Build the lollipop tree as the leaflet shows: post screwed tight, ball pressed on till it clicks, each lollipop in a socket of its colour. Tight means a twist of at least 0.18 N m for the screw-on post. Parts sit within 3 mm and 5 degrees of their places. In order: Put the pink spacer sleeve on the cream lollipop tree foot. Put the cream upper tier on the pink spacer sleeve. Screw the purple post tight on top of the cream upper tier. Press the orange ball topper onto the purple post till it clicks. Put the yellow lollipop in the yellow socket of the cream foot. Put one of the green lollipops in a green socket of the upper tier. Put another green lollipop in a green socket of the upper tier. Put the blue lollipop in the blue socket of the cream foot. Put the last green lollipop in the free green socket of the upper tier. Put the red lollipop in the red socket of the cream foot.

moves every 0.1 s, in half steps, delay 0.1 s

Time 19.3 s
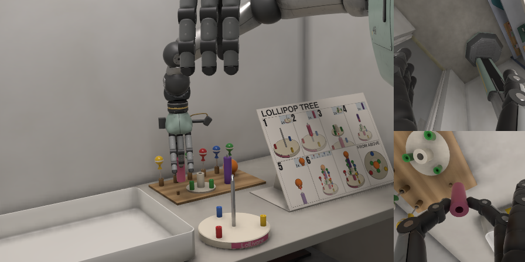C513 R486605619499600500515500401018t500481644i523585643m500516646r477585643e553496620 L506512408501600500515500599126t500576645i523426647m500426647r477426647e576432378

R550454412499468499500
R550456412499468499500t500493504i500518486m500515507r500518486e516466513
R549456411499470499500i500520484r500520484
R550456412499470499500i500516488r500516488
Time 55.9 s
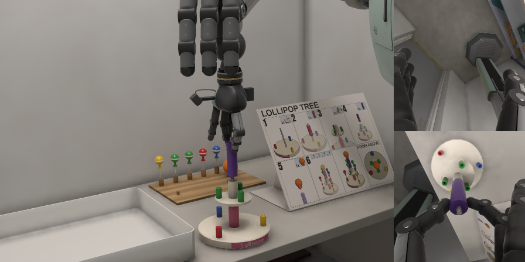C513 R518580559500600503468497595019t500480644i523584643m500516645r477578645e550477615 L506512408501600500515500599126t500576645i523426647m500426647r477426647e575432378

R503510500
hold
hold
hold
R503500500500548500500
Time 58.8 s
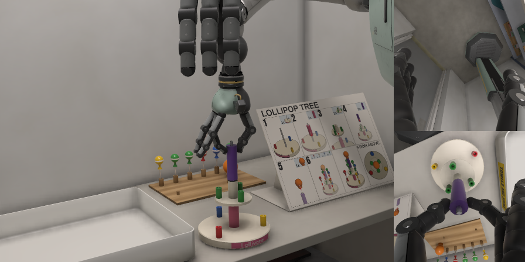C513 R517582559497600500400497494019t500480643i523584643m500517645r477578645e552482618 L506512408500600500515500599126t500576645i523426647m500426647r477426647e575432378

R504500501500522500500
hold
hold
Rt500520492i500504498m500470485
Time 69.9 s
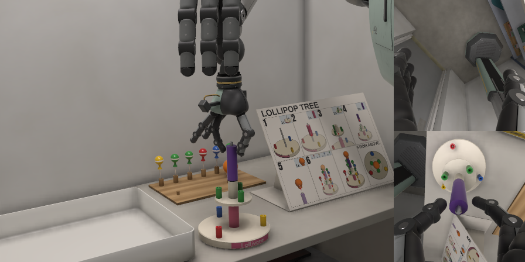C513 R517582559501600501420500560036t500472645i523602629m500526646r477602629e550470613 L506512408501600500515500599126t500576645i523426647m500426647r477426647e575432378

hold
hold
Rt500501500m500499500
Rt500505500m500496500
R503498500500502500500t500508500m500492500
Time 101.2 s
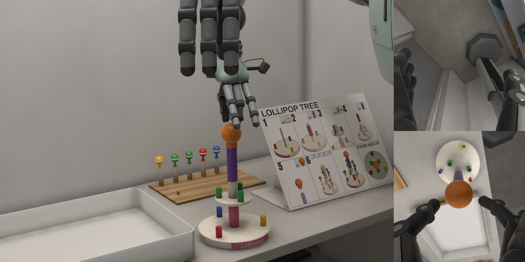C513 R518560559499600498531498405055t500462645i523595635m500536646r477594636e559463618 L506512408501600500515500599126t500576645i523426647m500426647r477426647e575432378

R490426521i500505496r500505496e531448497
R478450543501500501500r500504496e528468505
R467494562503504506500i500502498r500504496e520502517
R462534575504508507500e509524520
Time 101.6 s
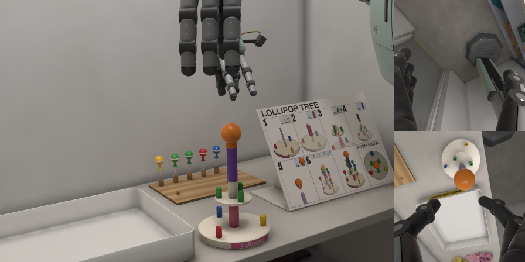C513 R515547565497600498530499405056t500462645i523602630m500536646r477598633e565456619 L507512408500600500515500599126t500576645i523426647m500426647r477426647e575431378

R461552580506508508500r500502498e503530517
R460552578507508510500e500536517
R458552577507510510500r500505496e499542518
R458550574507508510500
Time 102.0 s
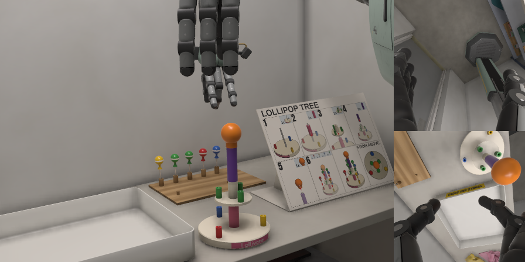C513 R505558582492600503524505403056t500462645i523602629m500536646r477597634e566464624 L506512408501600500515500599126t500576645i523426647m500426647r477426647e575431378

R460550575509508511500
R461550577509508511500
R461552577507508510500r500502498e496540510
R460554575507510510500e494554511
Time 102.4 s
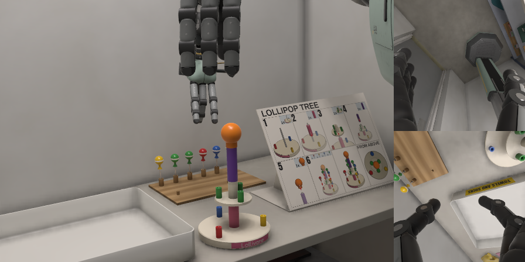C513 R496570599486599509517511402056t500462645i523602629m500536646r477601630e566472626 L506512408500600500515500599126t500576645i523426647m500426647r477426647e575431378

R460554575507510510500e493560510
R461552577507508510500r500503498e492554506
R462550575509508511500
R461548574509508511500r500502498
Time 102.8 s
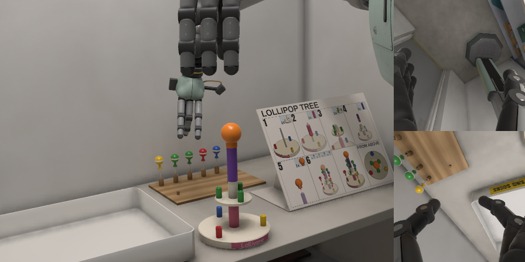C513 R487582617481597515510517402056t500462645i523602629m500536646r477602630e564483628 L506512408500600500515500599126t500576645i523426647m500426647r477426647e575432378

R460548575507508510500
R458550574507508510500e477544489
R458552574510510510500e473550485
R460552570509508508500
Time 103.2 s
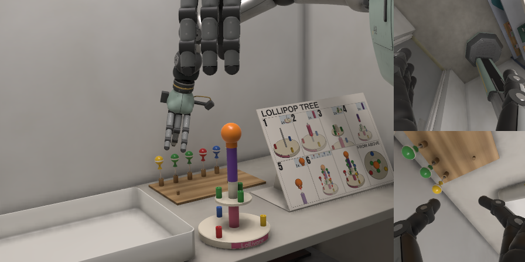C513 R478593634476594522502523403056t500462645i523602629m500536646r477603629e560492625 L506512408500600500515500599126t500576645i523426647m500426647r477426647e575431378

R464546563507506507500
R469542551506504506500
R478536531
R487526513500500503500
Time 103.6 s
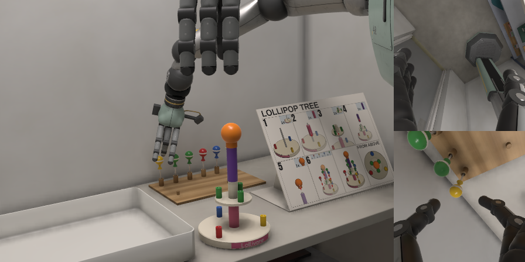C513 R470604648474592528497528404056t500462645i523602629m500536646r477603629e553500620 L506512408500600500515500599126t500576645i523426647m500426647r477426647e575432378

R494514503
hold
hold
hold
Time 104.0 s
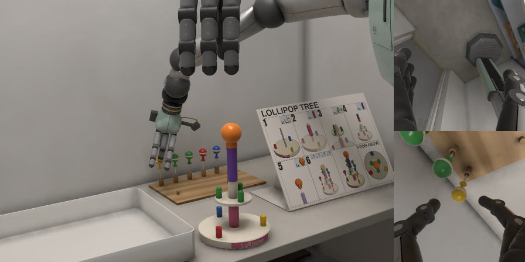C513 R468607649473592527497528404056t500462645i523602629m500536646r477603629e552502619 L506512408500600500515500599126t500576645i523426647m500426647r477426647e576432378

hold
R500508503t500502500m500498500
R494518506t500505500m500495500
R494522506t500508500m500492500
R494522506t500511500m500490500
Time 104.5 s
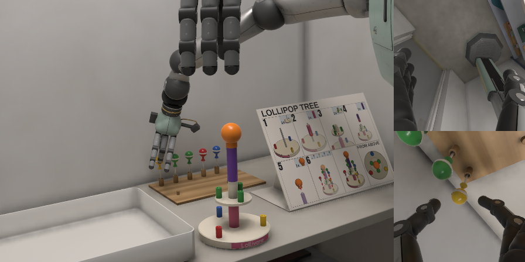C513 R467610650473592527497528404050t500465645i523602629m500533646r477603629e550505616 L506512408500600500515500599126t500576645i523426647m500426647r477426647e575432378

R496518504t500512500m500488500
R497514503t500512500m500489500
Rt500507498i500499502m500490497r500498502
Rt500500501i500501500m500499500r500499501
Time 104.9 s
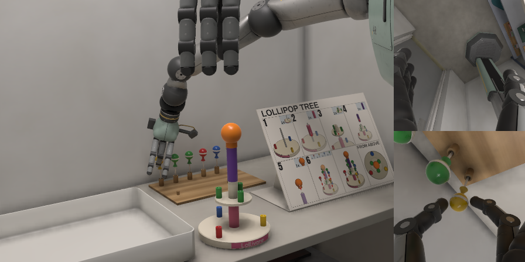C513 R466614651473592527497528404025t500477645i523603629m500520646r477603629e548508614 L506512408500600500515500599126t500576645i523426647m500426647r477426647e576432378

Rt500502499m500496499
Rt500513496i500497502m500482494r500497502
Rt500523491i500494505m500467484r500494505
Rt500526488i500494505m500463479r500494505
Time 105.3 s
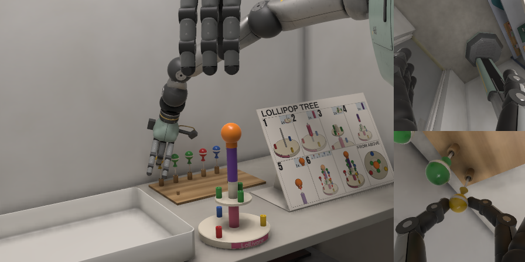C513 R466614651473592528497528404019t500479644i523600631m500517645r477599632e548508614 L506512408500600500515500599126t500576645i523426647m500426647r477426647e576432378

Rt500523489i500494505m500467482r500494505
Rt500521491i500494505m500470485r500494505
Rt500519493i500493505m500473487r500493505
Rt500517493i500493504m500474488r500493504
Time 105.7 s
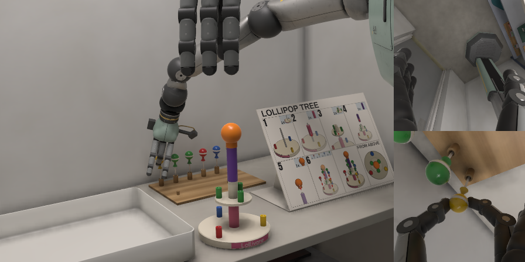C513 R466614651473592528497528404019t500480644i523593637m500517646r477592638e548508614 L506512408501600500515500599126t500576645i523426647m500426647r477426647e575432378

R504498499t500516494i500494504m500476489r500496503
Rt500516494i500493504m500477490r500495503
R503492497t500515495i500493504m500478491r500495503
R501480499i500496502r500498501
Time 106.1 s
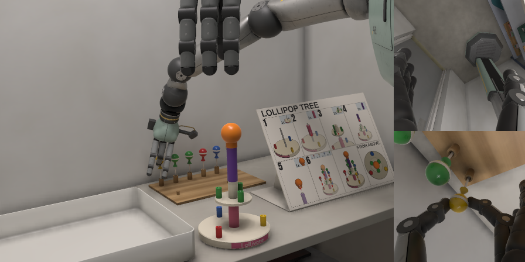C513 R466614651473592528497528404019t500480644i523584642m500517646r477585642e548508614 L506512408501600500515500599126t500576645i523426647m500426647r477426647e575432378

R503466500t500514495i500497502m500479491r500498501
R503452500i500497501m500480491
R514446489t500513496m500481492r500498501
R532450470500502500500t500512496i500499500m500482493r500498501
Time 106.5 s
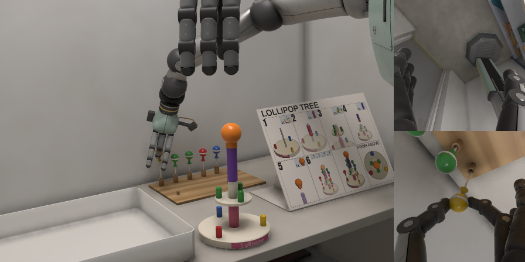C513 R467605650473592528497528404020t500480644i523580644m500517646r477584643e552501618 L506512408501600500515500599126t500576645i523426647m500426647r477426647e576432378

R553462451500504500500i500498501e543458539
R569474436500506500500t500512496m500483493r500498501e547466538
R576484429501508501500t500511496e544478532
R576486426501508501500
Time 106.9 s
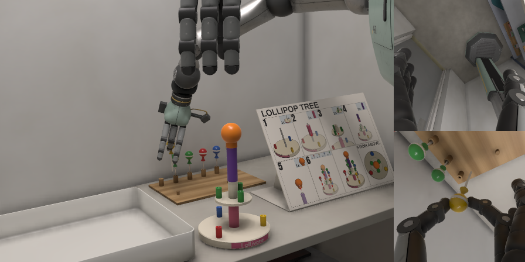C513 R480599637473592529492528404020t500480645i523578645m500517646r477582644e563494627 L506512408500600500515500599126t500576645i523426647m500426647r477426647e575431378

R577488424500508500500m500484494r500499500
R576488426500508500500
R574490427500508500500
R576488426500508500500r500497501
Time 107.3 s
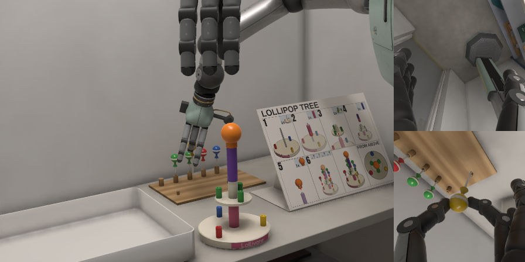C513 R496596621474591532486529405020t500480644i523578645m500517646r477581644e570493631 L506512408501600500515500599126t500576645i523426647m500426647r477426647e575432378

R577486427500508500500e500494503
R577486427500508500500e491492497
R576488429501508499500e480496489
R573488429501508499500e469500483
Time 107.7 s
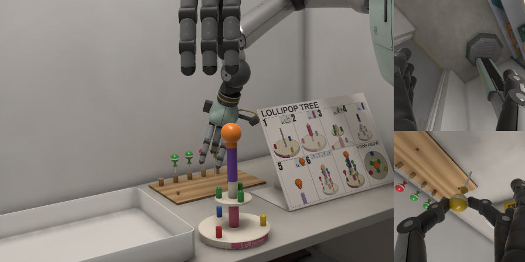C513 R513593605475591534481529406020t500480644i523578645m500517646r477578645e570492631 L506512408500600500515500599126t500576645i523426647m500426647r477426647e575431378

R574488427500508500500e457486475
R576488426500508500500e433468457
R574488427500508500500e413450434
R577492427501508499500e396446406
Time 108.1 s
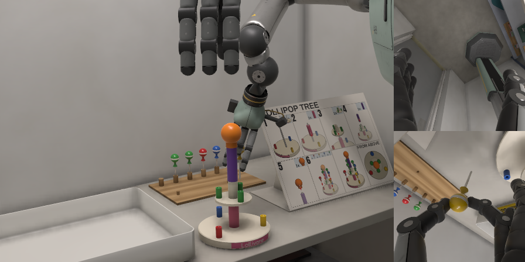C513 R529591589476591535475529408020t500480644i523578645m500517646r477578645e557485623 L506512408501600500515500599126t500576645i523426647m500426647r477426647e575431378

R574494424501508499500e387452378
R570500423501508499500e390472358
R550508420500510500500e404490347
R516522415500510500500e424496338
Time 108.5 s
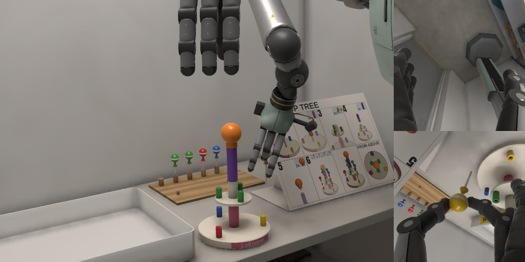C513 R543591572478590537470530410020t500480644i523578645m500517646r477578645e533478593 L506512408501600500515500599126t500576645i523426647m500426647r477426647e575431378

R489532419500508500500e449502363
R474536435e474516410
R473534459499504499500
R480530483
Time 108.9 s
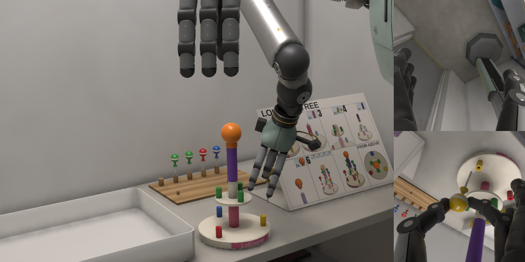C513 R538599557480590539466531411020t500480644i523578645m500517646r477578645e525481571 L506512407501600500515500599126t500576645i523426647m500426647r477426647e575431378

R490522499
R497510503
hold
hold
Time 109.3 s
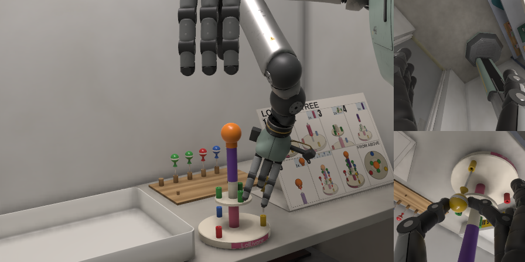C513 R536602557480590539466531411020t500480644i523578645m500517646r477578645e525483571 L506512408501600500515500599126t500576645i523426647m500426647r477426647e575431378

hold
R500504503501500499500
R499510504503500497500
R499508504503500497500
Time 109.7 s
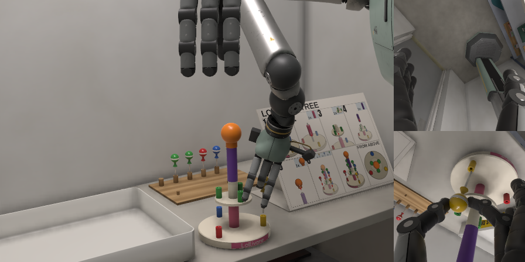C513 R536603557481590540466532412020t500480644i523578645m500517646r477578645e525484571 L506512408500600500515500599126t500576645i523426647m500426647r477426647e575431378

R501504501
R503504500
R503508500
R503510503
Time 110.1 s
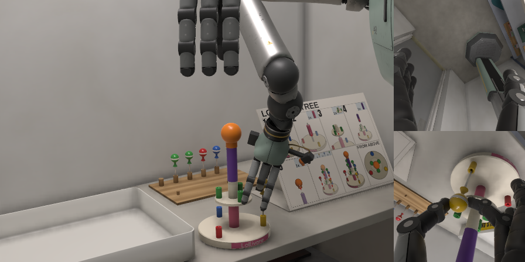C513 R536604557482590540466533412020t500480644i523578645m500517646r477578645e524486571 L506512408501600500515500599126t500576645i523426647m500426647r477426647e575431378

R503512503
R503516503
R501522501
R501522501
